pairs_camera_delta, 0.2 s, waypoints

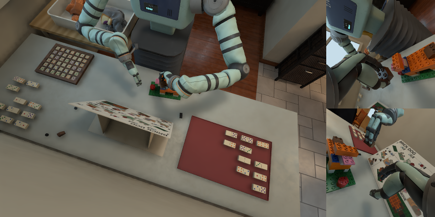R -134 -150 849, 14 52 84, 40 75 -53, 41, tips 12 12 104, 18 66 106, 4 65 106. L 2 -124 799, -37 30 88, 32 93 -18, 26, tips 13 -19 104, 17 -57 105, 3 -58 105. Base. Camera 1597, 6 -39 -92

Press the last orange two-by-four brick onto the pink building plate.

R: position x=-5 y=+2 z=+4 rotation rx=-2.9 ry=+0.8 rz=+4.4 grip=-1 thumb thumb_x=+0 thumb_y=+0 thumb_z=+0 index index_x=+0 index_y=+1 index_z=+0 | L: position x=-5 y=-13 z=+6 rotation rx=-3.1 ry=+4.0 rz=+6.3 grip=-15 thumb thumb_x=+0 thumb_y=-16 thumb_z=-4 index index_x=+0 index_y=+12 index_z=-3 middle middle_x=+0 middle_y=+6 middle_z=-2 | base forward=+0 left=+0 turn_left=+0.0
